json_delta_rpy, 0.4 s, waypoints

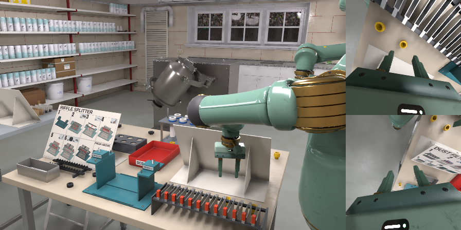R 388 -260 373, 0 0 -100, 42 91 0, 54. L 456 42 142, -1 0 -100, 63 77 0, 50. Base. Camera -275 786 663, 80 -53 -27, -55 -83 1

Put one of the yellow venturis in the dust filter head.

{"right": {"position": {"x": -0.1, "y": 0.2, "z": 0.0}}, "left": {"position": {"x": -1.9, "y": -0.1, "z": -104.8}, "rotation": {"roll": -0.1, "pitch": -0.4, "yaw": 0.0}}, "base": {"forward": 0.0, "left": 0.3, "turn_left": 0.0}}
